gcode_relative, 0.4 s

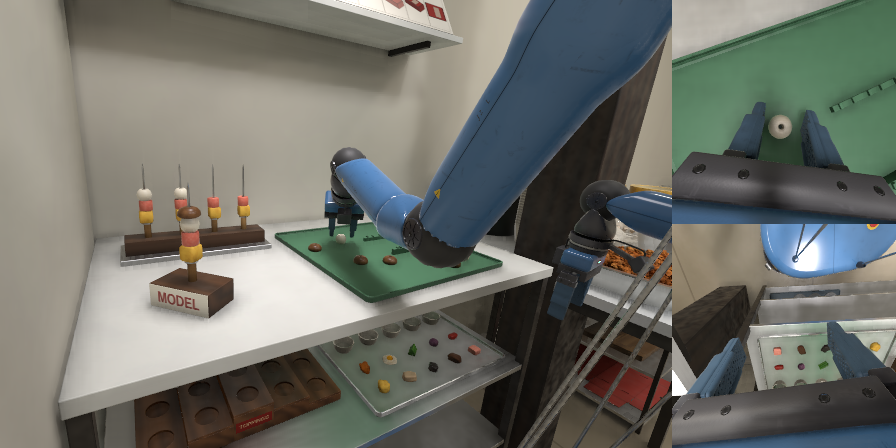R 192 -224 816, 7 0 -100, 0 100 0, 94. L 660 0 881, 45 -35 -82, -62 -79 0, 42. Camera -2 560 1129, 75 -61 -26, -62 -78 6

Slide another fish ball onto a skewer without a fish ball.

T2 G91 G1 X0.1 Y0.6 Z-13.6
